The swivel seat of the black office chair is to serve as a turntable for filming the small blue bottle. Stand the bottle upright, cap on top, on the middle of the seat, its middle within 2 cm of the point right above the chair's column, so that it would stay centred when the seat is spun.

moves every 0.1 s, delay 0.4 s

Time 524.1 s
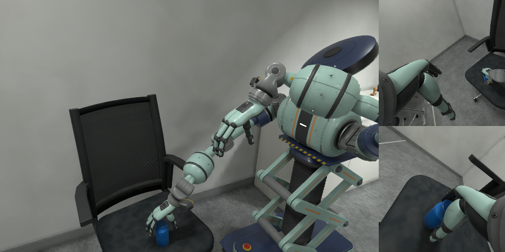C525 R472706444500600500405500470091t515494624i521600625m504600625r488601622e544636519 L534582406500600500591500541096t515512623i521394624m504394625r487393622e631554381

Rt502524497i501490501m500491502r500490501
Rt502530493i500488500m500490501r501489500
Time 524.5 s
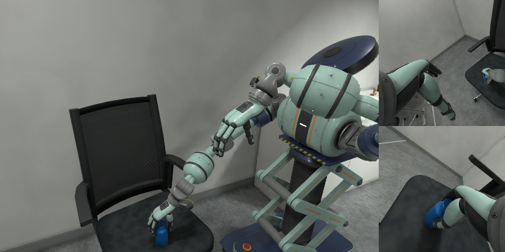C525 R472706444500600500405500470048t519523626i523586628m503587628r485583624e544636519 L534582406500600500591500541096t515512623i521394624m504394625r487393622e631554381

Rt497531491r502489498
Rt495531491r501488497
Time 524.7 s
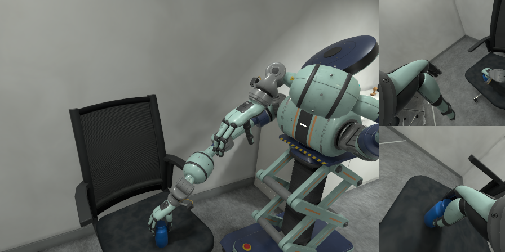C525 R472706444500600500405500470046t520525627i524586628m502586629r485576624e544636519 L534582406500600500591500541096t515512623i521394624m504394625r487393622e631554381

hold
R504498502
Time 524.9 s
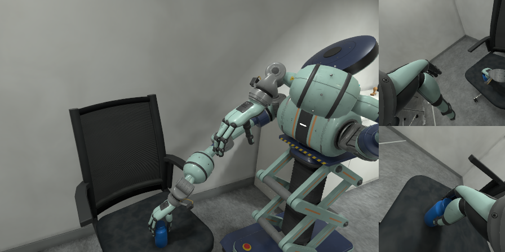C525 R472706444500600500405500470045t520527627i525587628m502586630r486570624e544636519 L534582406500600500591500541096t515512623i521394624m504394625r487393622e631554381

R504494502
R503488503
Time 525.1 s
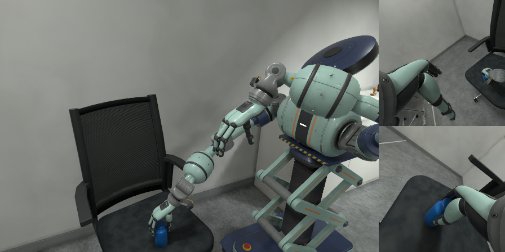C525 R472706444500600500405500470044t519527628i525587628m501586631r486568624e544636519 L534582406500600500591500541096t515512623i521394624m504394625r487393622e631554381

R501482505
R500482507t493515496
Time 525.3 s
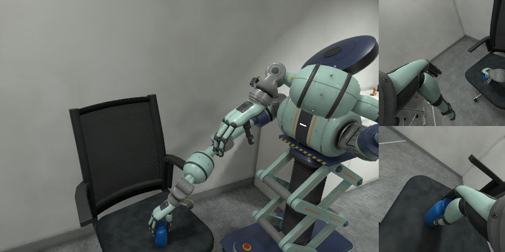C525 R472706444500600500405500470044t518527627i525587628m501586631r485564624e544636519 L534582406500600500591500541096t515512623i521394624m504394625r487393622e631554381

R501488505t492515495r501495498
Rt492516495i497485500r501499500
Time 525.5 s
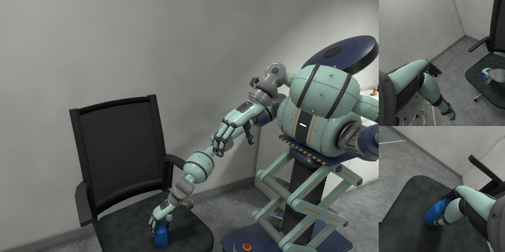C525 R473705444500600500405500470044t517527627i525587628m501586631r485564624e543636519 L534582406500600500591500541096t515512623i521394624m504394625r487393622e631554381

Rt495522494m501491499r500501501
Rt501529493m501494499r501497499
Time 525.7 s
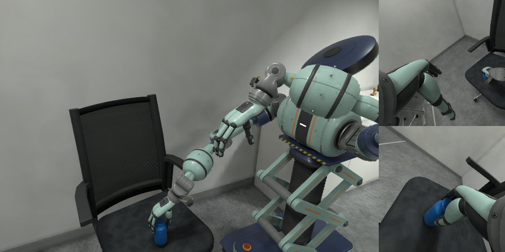C525 R472701445500600500405500470044t516528627i526588628m501586631r485562623e542635521 L534582406500600500591500541096t515512623i521394624m504394625r487393622e631554381

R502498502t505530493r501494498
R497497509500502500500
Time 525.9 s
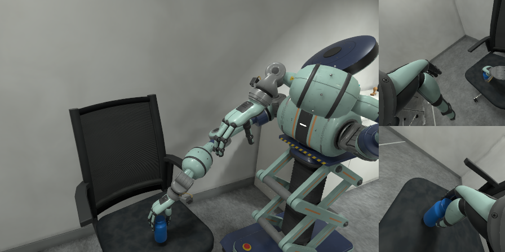C525 R472700446500600500405500470045t510525627i526586628m501583631r486559622e541634523 L534582406500600500591500541096t515512623i521394624m504394625r487393622e631554381

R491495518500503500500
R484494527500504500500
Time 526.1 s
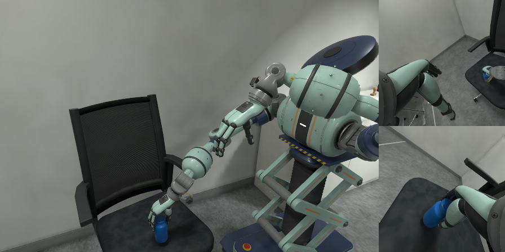C525 R472700446500600500405500470042t505526626i526585628m501582631r486560623e541634523 L534582406500600500591500541096t515512623i521394624m504394625r487393622e631554381

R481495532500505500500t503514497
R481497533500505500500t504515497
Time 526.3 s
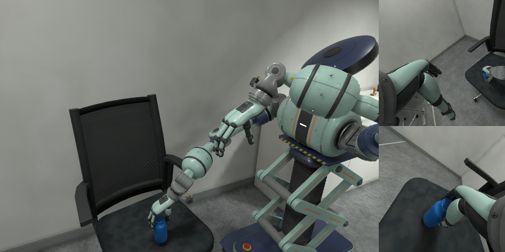C525 R471700446500600500404500470042t505528626i526587628m501584631r486559622e541634523 L534582406500600500591500541096t515512623i521394624m504394625r487393622e631554381

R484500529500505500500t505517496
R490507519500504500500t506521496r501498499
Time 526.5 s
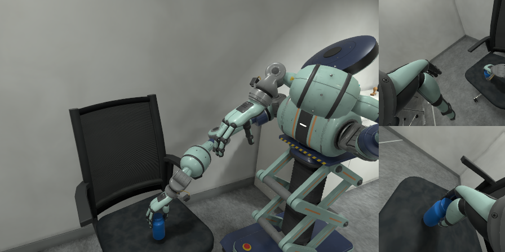C525 R468699450500600501404500473042t506529626i526587628m501584631r486558622e540633525 L534582406500600500591500541096t515512623i521394624m504394625r487393622e631554381

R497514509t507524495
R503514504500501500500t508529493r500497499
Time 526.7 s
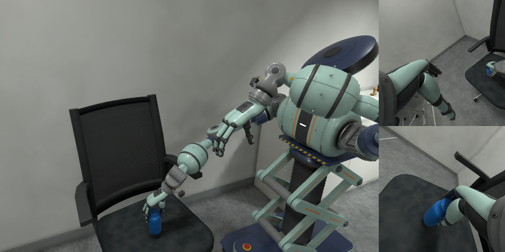C525 R463699457500600501403500477043t506527626i526587628m501583631r486557622e539632528 L534582406500600500591500541096t515512623i521394624m504394625r487393622e631554381

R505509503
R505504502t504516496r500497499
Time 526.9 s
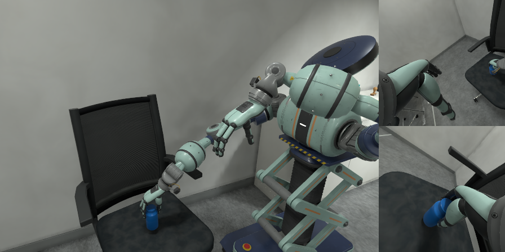C525 R459699463500600501402500481043t508526626i526586628m501582630r487556621e538632530 L534582406500600500591500541096t515512623i521394624m504394625r487393622e631554381

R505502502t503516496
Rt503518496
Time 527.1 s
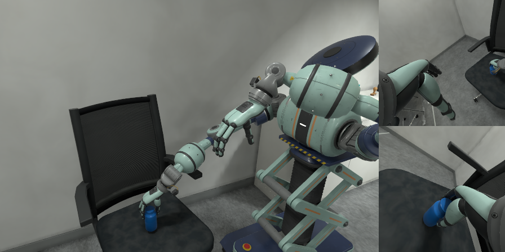C525 R458703464501600500402501481043t510527627i526587628m501582630r487556621e539633528 L534582406500600500591500541096t515512623i521394624m504394625r487393622e631554381

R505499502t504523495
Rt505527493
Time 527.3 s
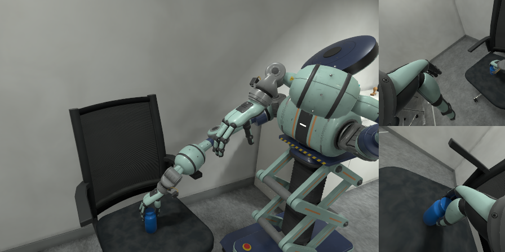C525 R458705464501600500402501482043t511528627i526589628m501583631r487554621e539634527 L534582406500600500591500541096t515512623i521394624m504394625r487393622e631554381

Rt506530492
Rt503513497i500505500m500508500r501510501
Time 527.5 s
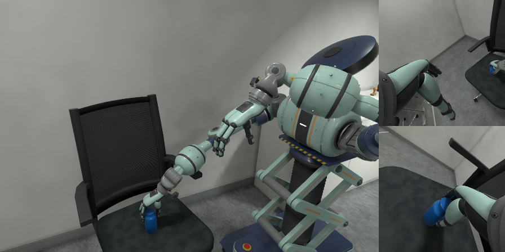C525 R458706464500600500402500482043t511527627i526588628m501582630r487553620e540634527 L534582406500600500591500541096t515512623i521394624m504394625r487393622e631554381

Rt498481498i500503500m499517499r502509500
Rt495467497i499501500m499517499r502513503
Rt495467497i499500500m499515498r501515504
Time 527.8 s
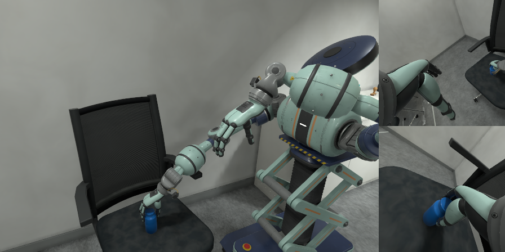C525 R458706464500600500402500482043t511528627i526588628m501583630r487553620e540634527 L534582406500600500591500541096t515512623i521394624m504394625r487393622e631554381

Rt496473495i499504499m500503499r500515503
Rt497484496i500505499m501498500r500516502
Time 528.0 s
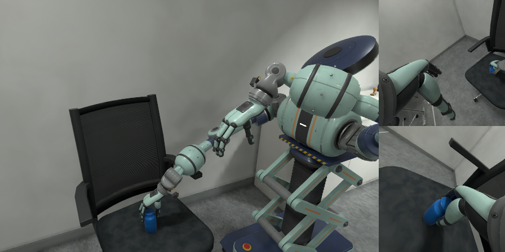C525 R458706464500600500402500482046t512530626i527593627m501587631r487558621e540634527 L534582406500600500591500541096t515512623i521394624m504394625r487393622e631554381

Rt499497499i498505499m502497499r499514500
Rt501505502i497504499m503500498r499513499
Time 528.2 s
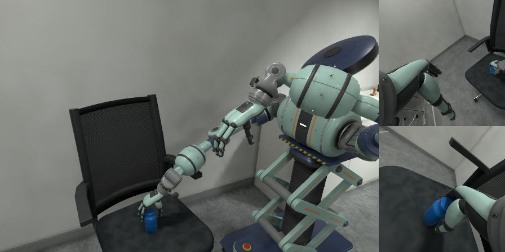C525 R458706464501600501402501482074t508507625i526592628m500600630r489565622e540634527 L534582406500600500591500541096t515512623i521394624m504394625r487393622e631554381

Rt501508502i497502499r499512498
Rt501506501i498501499m502500497r500512498
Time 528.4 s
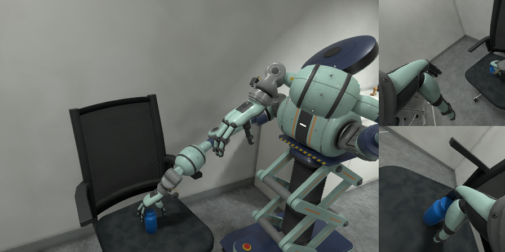C525 R458706464500600501402501482091t506492622i525595627m500602629r489575624e540634527 L534582406500600500591500541096t515512623i521394624m504394625r487393622e631554381

Rm501499498r500510498
Ri499501500
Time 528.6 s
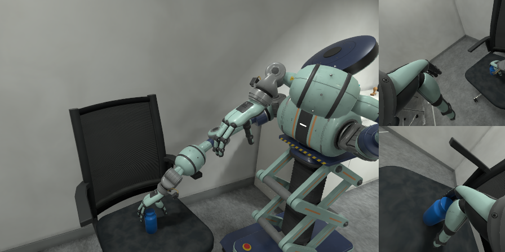C525 R458706464500600500402501482094t505490622i524598627m502600629r488585625e540634527 L534582406500600500591500541096t515512623i521394624m504394625r487393622e631554381

hold
R504496502
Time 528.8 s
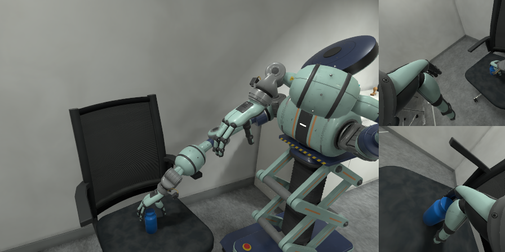C525 R458706464500600500402501482090t506495623i522599626m503601627r488592623e540634527 L534582406500600500591500541096t515512623i521394624m504394625r487393622e631554381

R503487503
R503476502
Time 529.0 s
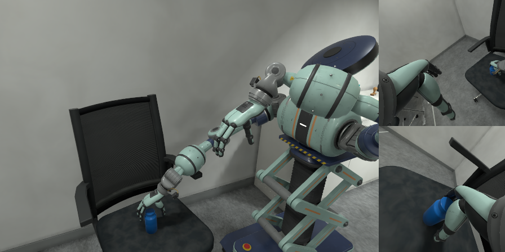C525 R458706464500600500402501482087t506497623i522599626m504600625r488599622e540634527 L534582406500600500591500541096t515512623i521394624m504394625r487393622e631554381

R503464501
R505456500
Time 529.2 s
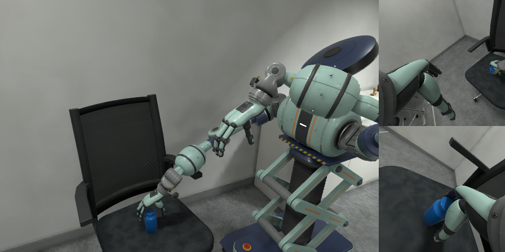C525 R458706464500600500402501482088t506497623i521600626m504600625r488600622e540634527 L534582406500600500591500541096t515512623i521394624m504394625r487393622e631554381

R508453502
R512456506500500500500
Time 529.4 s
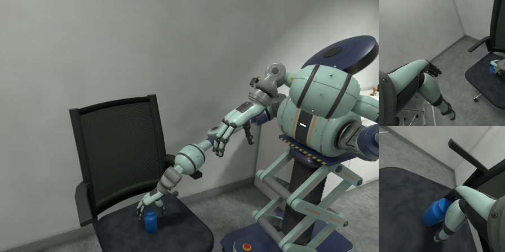C525 R458703464500600501402500482088t506497623i521600626m504600625r488600622e539634527 L534582406500600500591500541096t515512623i521394624m504394625r487393622e631554381

R517462510
R522469512
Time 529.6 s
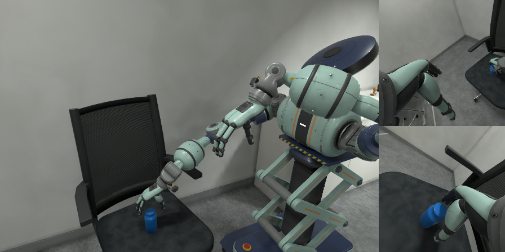C525 R458695464500600500402500482088t506497623i521600626m504600625r488600622e537631531 L534582406500600500591500541096t515512623i521394624m504394625r487393622e631554381

R524478512
R522486511
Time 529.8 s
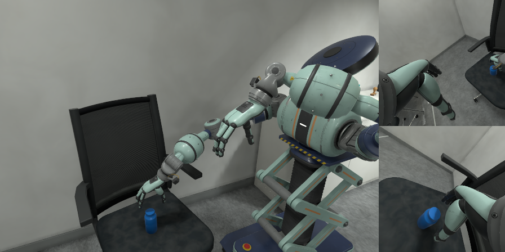C525 R460685464500600500402500482088t506497623i521600626m504600625r488600622e535627535 L534582406500600500591500541096t515512623i521394624m504394625r487393622e631554381

R514493507
hold
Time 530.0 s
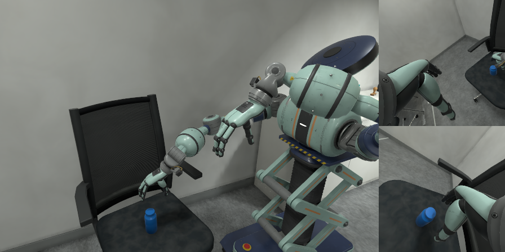C525 R464678466499600500402500482088t506497623i521600626m504600625r488600622e533624542 L534582406500600500591500541096t515512623i521394624m504394625r487393622e631554381

hold
R501499500500500500500
